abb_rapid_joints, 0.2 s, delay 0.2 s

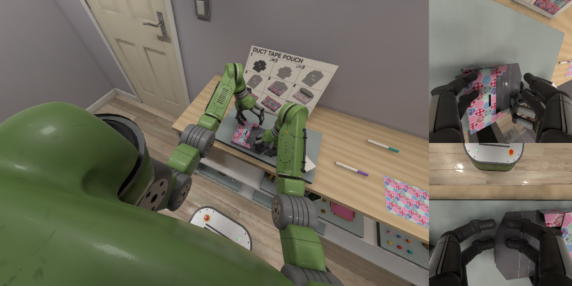R joints -21 2 60 50 127 148 51, 509 -7 22, -4 11 -99, -4 99 11, 13, tips 19 -14 131, 18 14 131, -18 15 131, -18 -17 131. L joints 4 15 60 34 162 135 -130, 605 103 82, 4 -51 -86, 5 -86 51, 80, tips 19 48 147, 18 -48 147, -18 -48 147, -18 48 147. Torso joints 596. Base. Camera 90 33 648, 46 26 -85, 49 -87 0
T_ROB_R: MoveAbsJ [-20.5,2.5,59.9,50.3,127.0,147.7,50.6], vmax, fine, tool0;
T_ROB_R: g_MoveTo 12.5;
T_ROB_R: Set_thumb [18.7,-14.2,130.7];
T_ROB_R: Set_index [18.4,14.3,130.5];
T_ROB_R: Set_middle [-18.4,14.6,130.7];
T_ROB_R: Set_ring [-18.4,-16.8,130.9];
T_ROB_L: MoveAbsJ [3.8,15.2,60.2,33.8,162.1,134.7,-130.5], vmax, fine, tool0;
T_ROB_L: g_MoveTo 79.6;
T_ROB_L: Set_thumb [18.9,47.7,146.8];
T_ROB_L: Set_index [18.4,-47.9,146.9];
T_ROB_L: Set_middle [-18.4,-48.0,146.8];
T_ROB_L: Set_ring [-18.4,47.9,146.6];
Set_torso [595.7];
Set_base [0.0,0.0,0.0];

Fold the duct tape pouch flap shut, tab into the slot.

T_ROB_R: MoveAbsJ [-19.3,2.7,61.5,50.7,129.1,150.3,49.2], vmax, fine, tool0;
T_ROB_R: g_MoveTo 12.6;
T_ROB_R: Set_thumb [18.7,-14.4,131.2];
T_ROB_R: Set_index [18.4,14.8,131.0];
T_ROB_R: Set_middle [-18.4,15.0,130.4];
T_ROB_R: Set_ring [-18.4,-12.6,130.4];
T_ROB_L: MoveAbsJ [4.2,14.8,59.0,34.2,164.1,133.3,-130.1], vmax, fine, tool0;
T_ROB_L: g_MoveTo 81.5;
T_ROB_L: Set_thumb [18.9,46.9,146.5];
T_ROB_L: Set_index [18.4,-49.5,147.1];
T_ROB_L: Set_middle [-18.4,-65.9,145.4];
T_ROB_L: Set_ring [-18.4,48.2,146.6];
